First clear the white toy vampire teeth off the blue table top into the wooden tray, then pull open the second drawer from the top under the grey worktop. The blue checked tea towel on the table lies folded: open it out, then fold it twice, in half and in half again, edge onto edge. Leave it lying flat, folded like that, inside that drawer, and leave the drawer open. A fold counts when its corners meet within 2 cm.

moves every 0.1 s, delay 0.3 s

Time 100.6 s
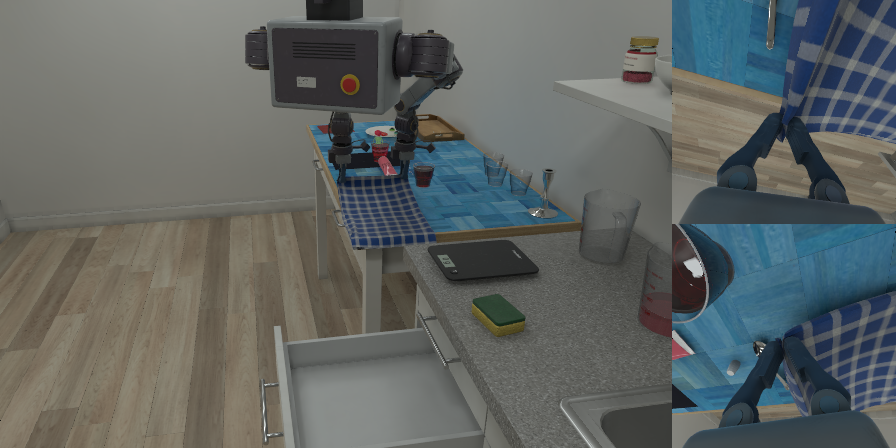C524 R558655698499600509515509402003e581559656 L506655689499600509515509402003e469558699

L500499500
hold
hold
hold
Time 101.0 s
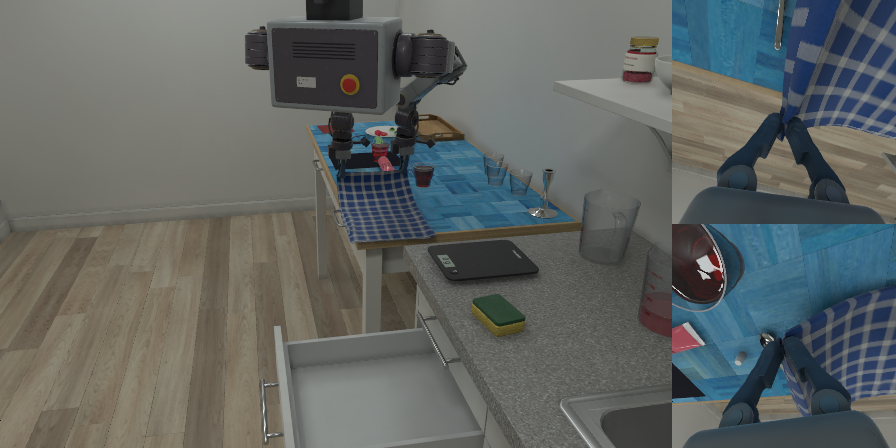C524 R557653698498600510515510402003e581558656 L506653690498599510515510402003e469558699

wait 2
R500500500501500500500 B499500500
B492496500
B480490500
B468484499
B458479499
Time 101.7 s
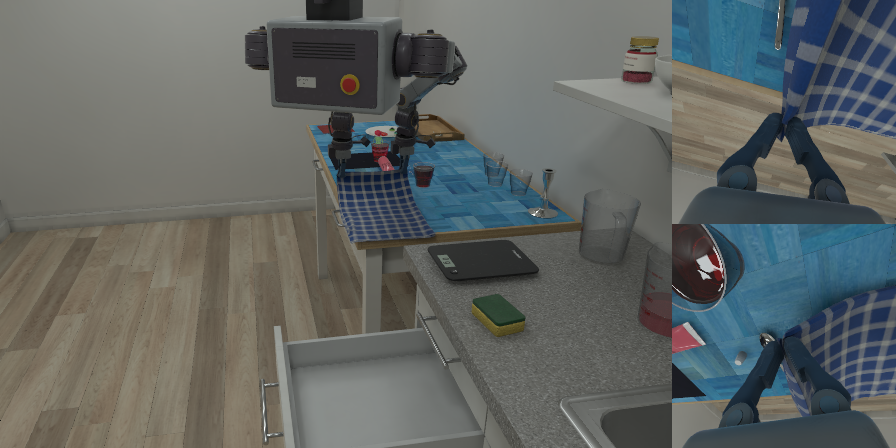C524 R557652698498599511515511402003e582558655 L506652689498599510515511402003e469557698

B451476499
B446474500
B445473500
B446473499
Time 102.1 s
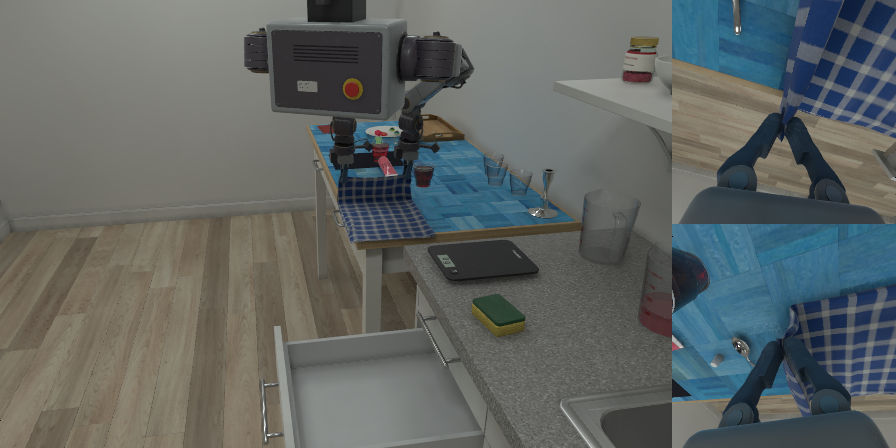C524 R560653678498599511515511402003e584558636 L508653670498599510515510402003e471557679

B451475499
B458479499
B468484500
B479490500
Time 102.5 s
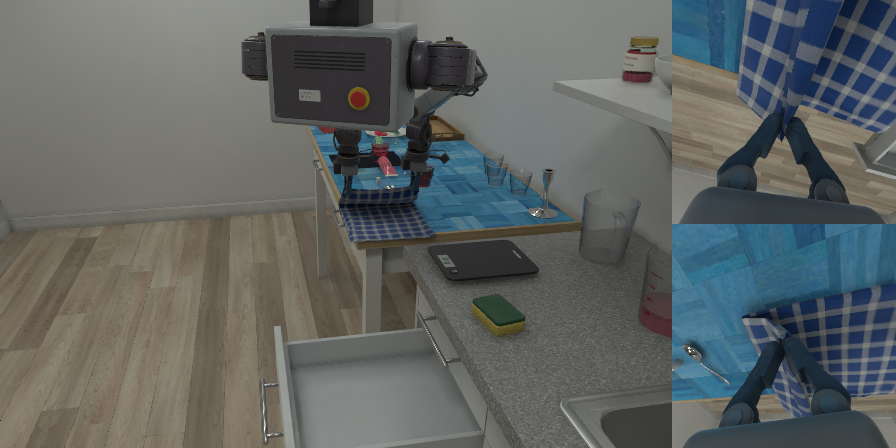C524 R562653651498599510515511402003e586558610 L511653643498599510515510402003e473558653

B491496500
hold
hold
hold
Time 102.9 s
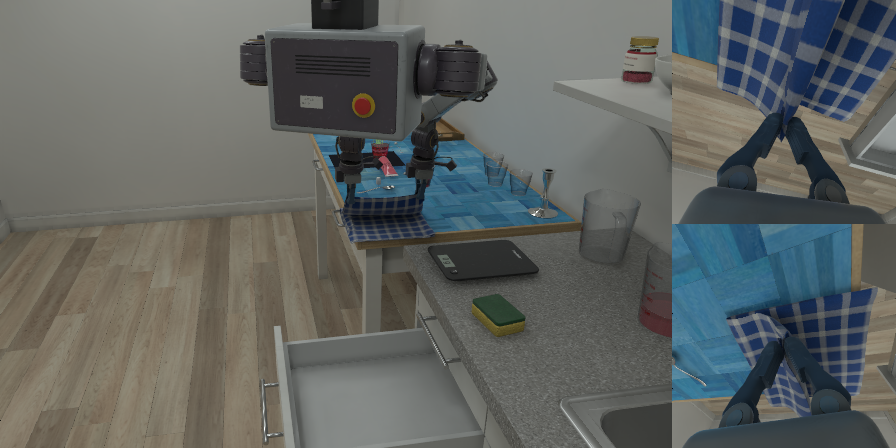C524 R563653640498599511515511402003e587558598 L512653632498599510515510402003e475558642

hold
hold
hold
hold
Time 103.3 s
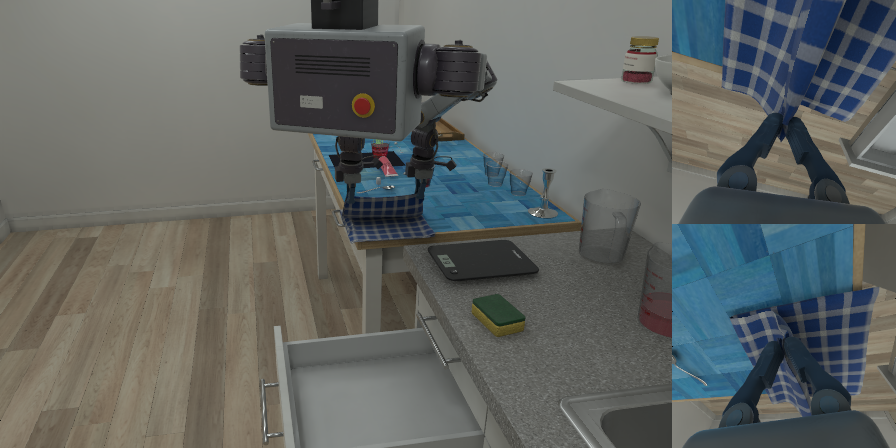C524 R563653641498599511515511402003e587558599 L511653633498599510515510402003e474558642

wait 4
R501506492502501500500 L501506492502501500500
R502512483504501500500 L502512483504501500500
R503519472506502501500 L504519472506502500500
R504522467507502501500 L505522467507502501500
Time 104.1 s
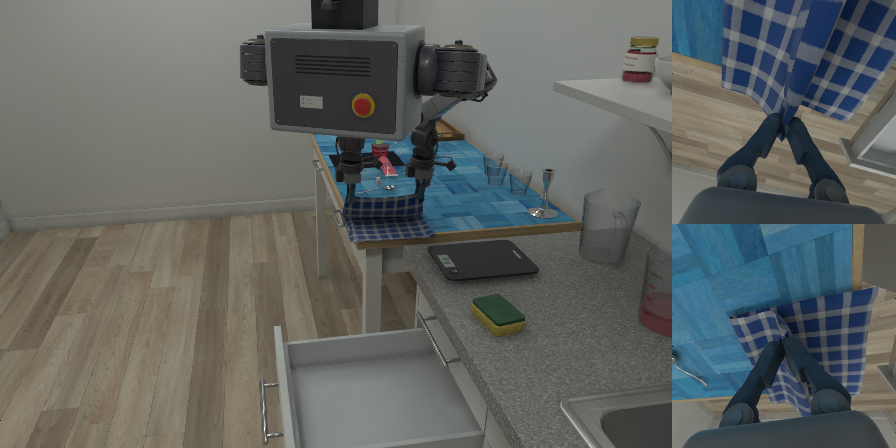C524 R563653641498599511515511402003e588559599 L511653633498599511515511402003e475558642

R503522468 L505522468506502501500
R503521471 L504521471
R502520475500501500500 L502520476500501500500
R502519478498500500500 L502519479497501499500
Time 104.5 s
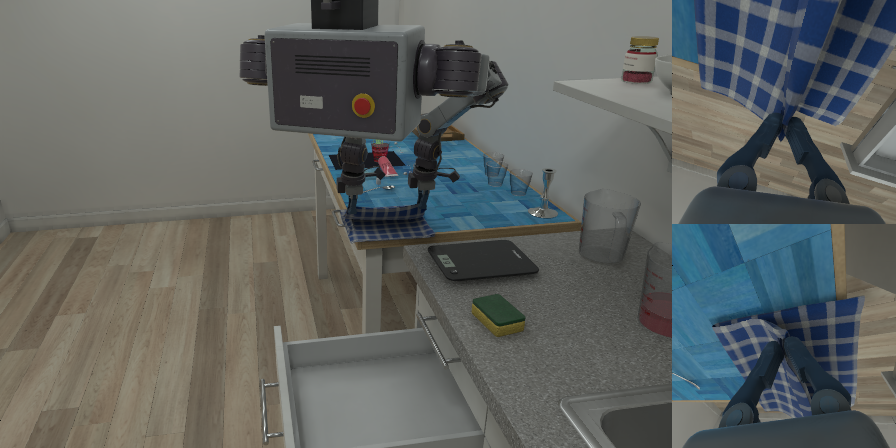C524 R565660631498598518512518402003e595562594 L513660623497598517513518402003e482565638

R502518481496500500500 L502517481496501499500
R502515485495500500511 L502514484495500499510
R501510490493500500500 L501510489493500499500
R501506493491500499523 L501506494491500499523
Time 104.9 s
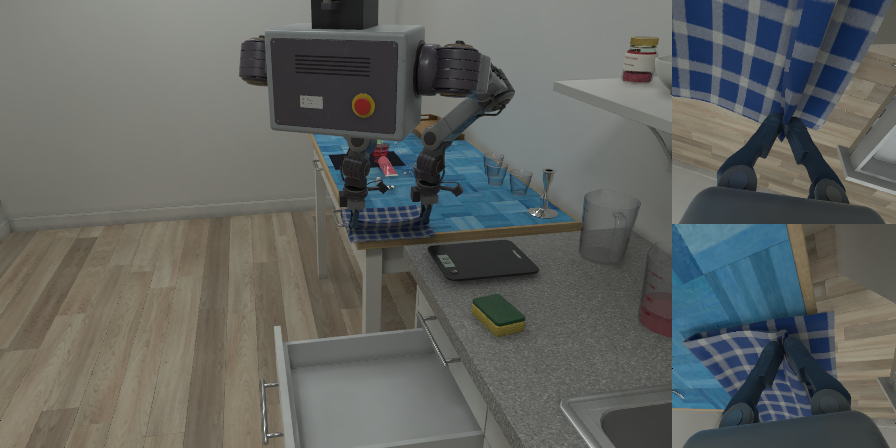C524 R565666623498599516512516402003e597566592 L514666616498599516512516402003e485570634

R500503497489500499500 L500503497489500499500
R500502497489500499500 L501501498489500498500e486500506
R500501495492500499500 L507501496492500499500
R501500490 L512501492
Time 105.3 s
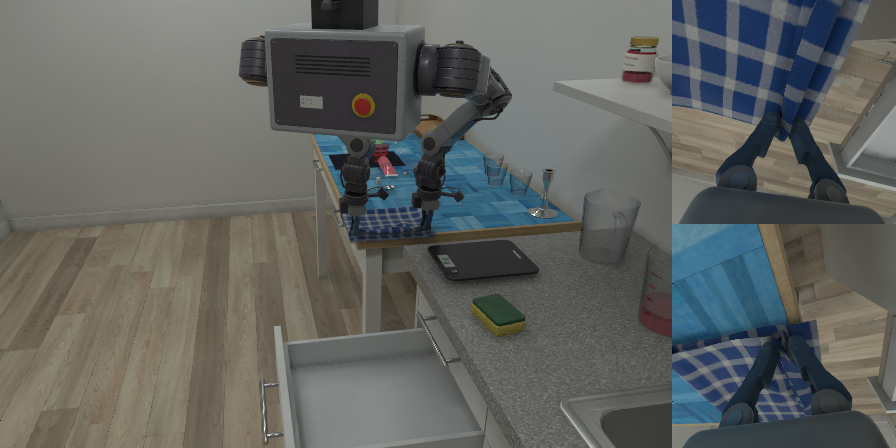C524 R566669621499600507512507401018e594567593 L514669612499600507512507401017e484572634

R502500481 L513501482
R504500473 L510501474
R503502468 L506503468
R503501467499500500503 L504502467
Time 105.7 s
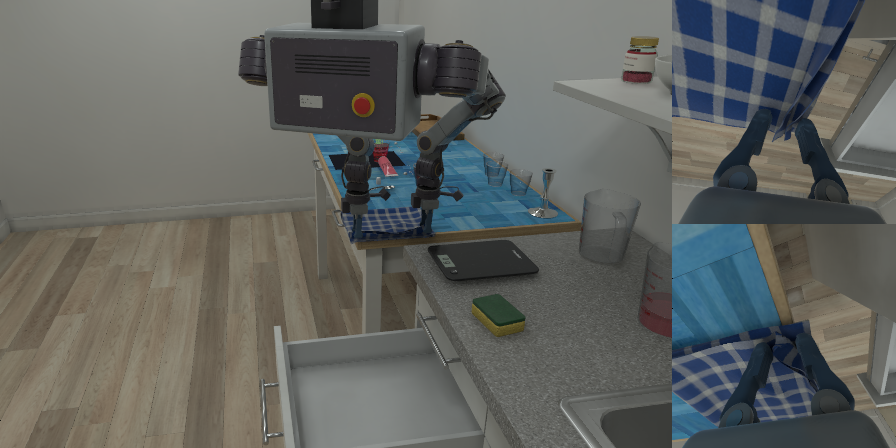C524 R566669618500600501512501401026e593568593 L517669610500600500512501401026e484572633

R503494473 L503495473
R502484482499500500508 L502483482500500500507
R500471499e513482498 L500469499e497486510
R498462515500500500507 L498460515500500500514
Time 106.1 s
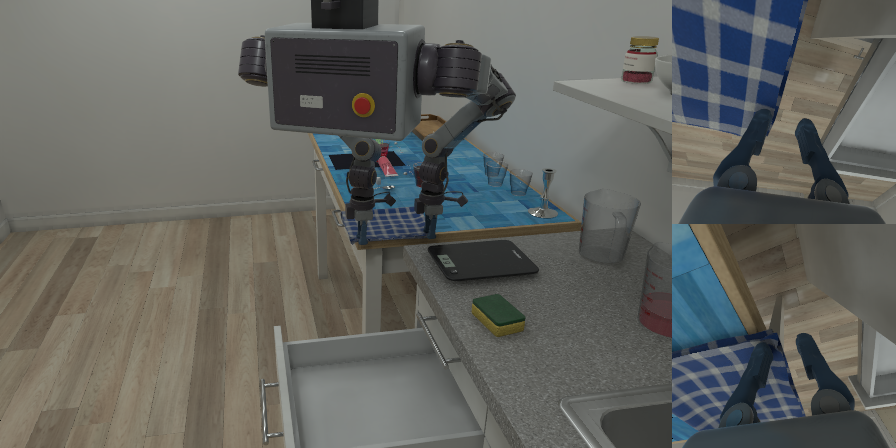C524 R567669607500600500512500401027e598567590 L519669600500600500512500401026e488575630

R496459532 L496458532
R495461542500500500506 L495461542500500500514
R495468542 L495468542
R495475535 L495475535
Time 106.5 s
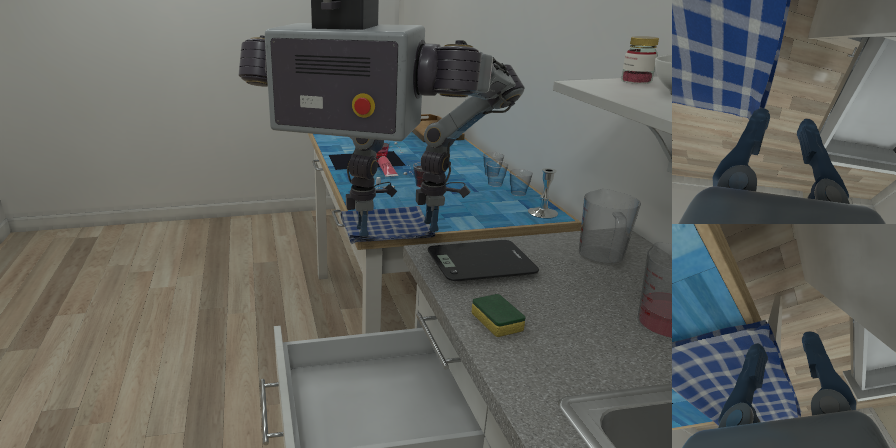C524 R567658610500600500512500401040e601560591 L519658602500600500512500401038e486569634

R496485522 L497485522
R498492511
hold
R500499501 L500499501
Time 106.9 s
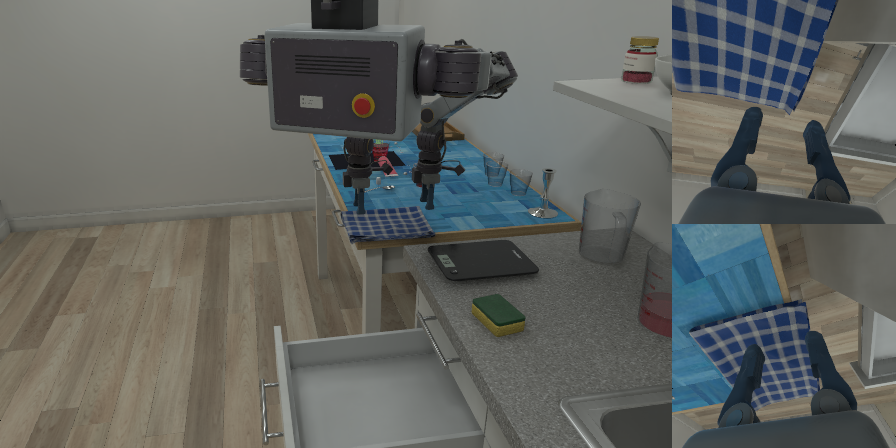C524 R565649622500600500512500401044e597554595 L517649614500600500512500401044e480559640

hold
hold
hold
hold
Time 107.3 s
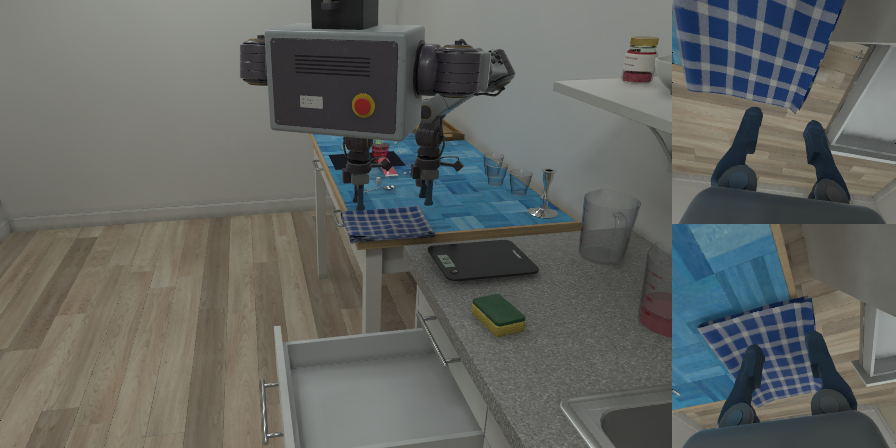C524 R565648623500600500512500401044e597554595 L517648615500600500512500401044e480559640

R500500501
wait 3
B501501500
B508505500
B520512500
R500500503 B533519500
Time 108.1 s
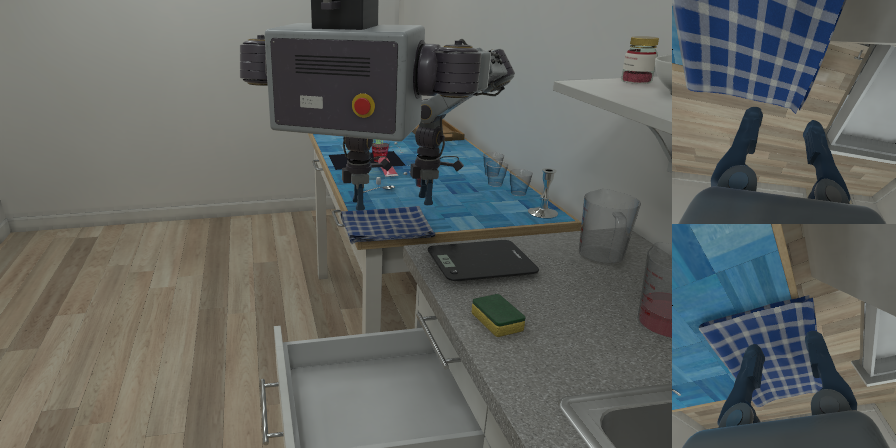C524 R565648623500600500512500401044e596554595 L517648615500600500512500401044e480559640

B543524500
B547527500
B545526500
B537522500
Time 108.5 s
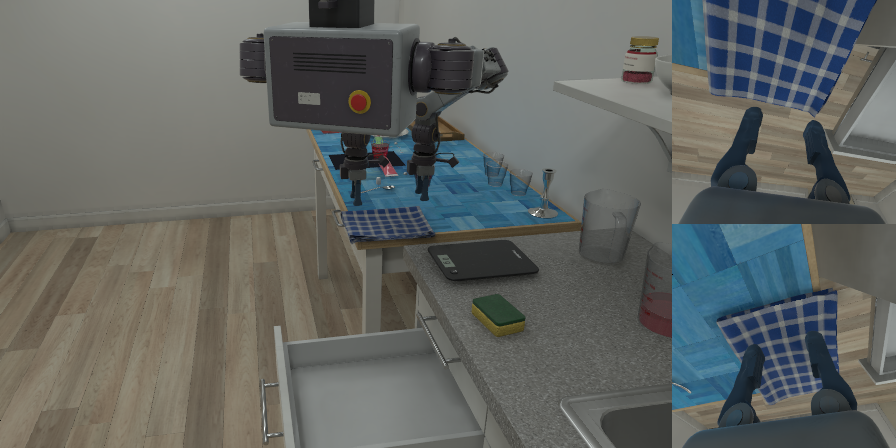C524 R563649637500600500512500401044e594554610 L515648629500600500512500401044e477559655

B526515500
B512507500
hold
hold
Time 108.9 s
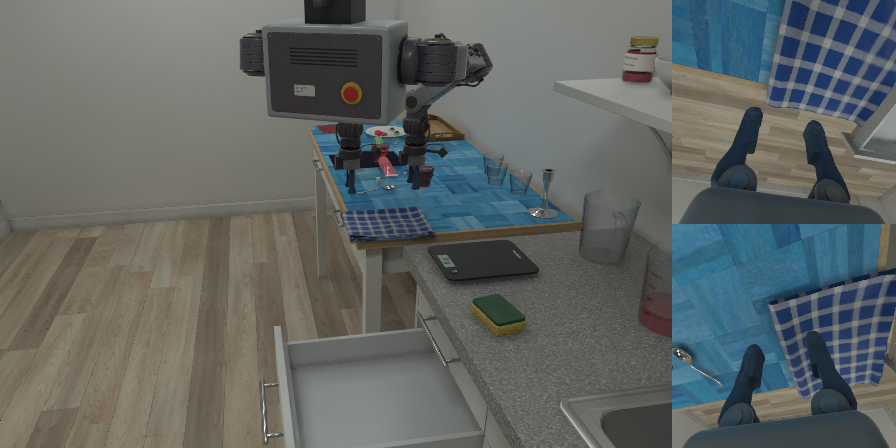C524 R560648657500600500512500401044e591554629 L511648649500600500512500401044e474559674

R500500499
hold
hold
R499514498498500500500 L501514500498500500500
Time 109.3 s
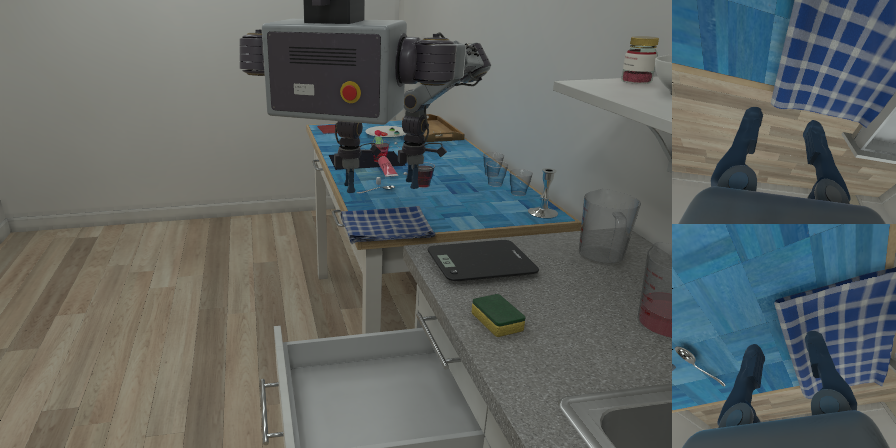C524 R560649657500600500512500401044e591554629 L511648649500600500512500401044e474559674

R498528497497500500500 L501528500497500500500
R497541495495500499500 L501542500495500500500
R497545494495500499500 L501546500495500499500
R498538496 L501539501496500499500
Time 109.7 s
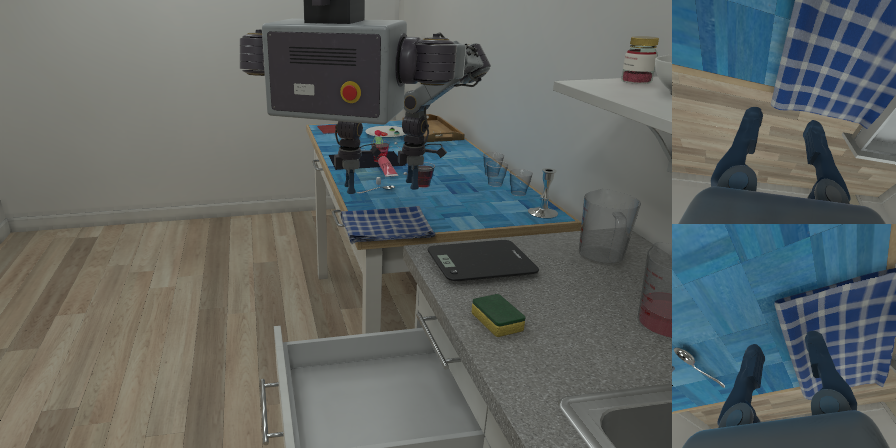C524 R560652657500600498512498401044e589556630 L512652649500600499512499401044e474561674

R499528497498500500500 L501528501
R500519499 L501519500
R500515499 L501515500
R500514500 L500513500
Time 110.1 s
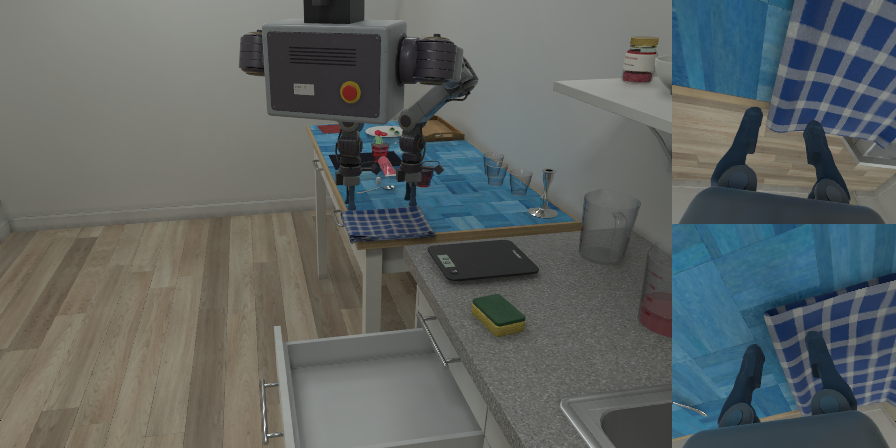C524 R559665655501600493512493401044e583565631 L512665649500600494512494401044e475569671

R500513500 L500512500
L500509500
hold
hold
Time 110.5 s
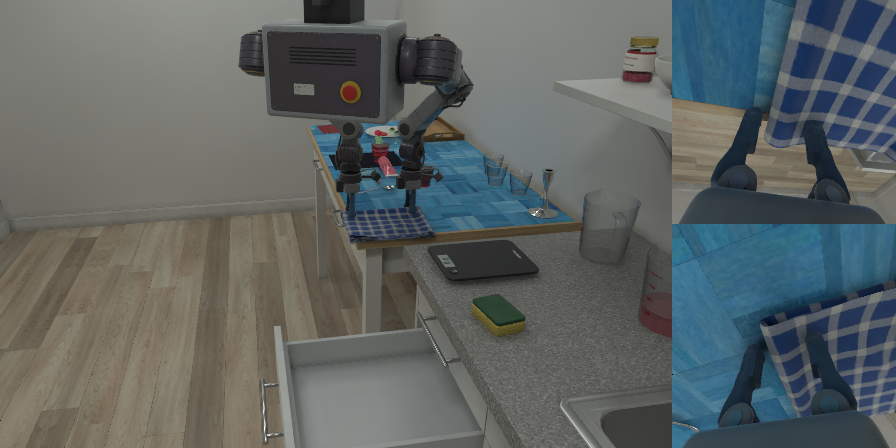C524 R559670655501600493512493401044e580569630 L512670649500600494512494401044e476572669

R500501500500500500489 L500500500500500500489
R500501499 L500500499499500500500e496503500
R500501497499500500478 L500500497499500500478
R501501494498500500500 L500500495498500500500
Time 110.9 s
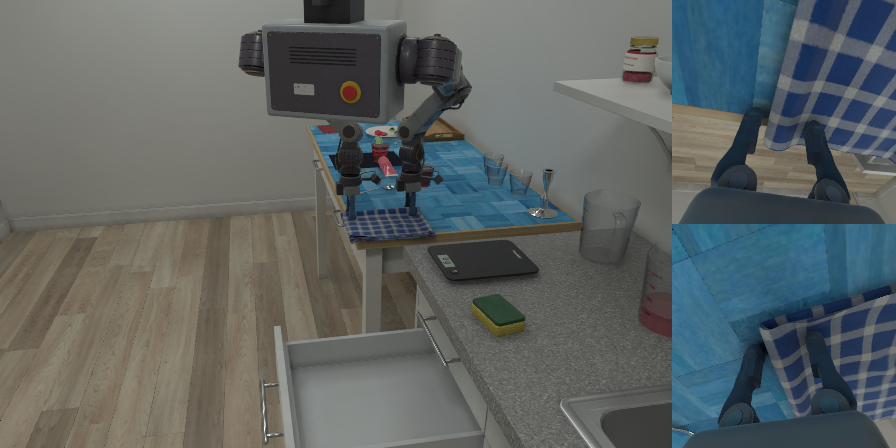C524 R559671655501600493512493401044e580570630 L512671649501600494512494401044e476572668

R501501492497500500474 L501501492497500499490
R501501491496500499500 L501501491496500499490
R501501492495500499490 L501501492495500499490
R501501492495500499494 L501501492496500500492
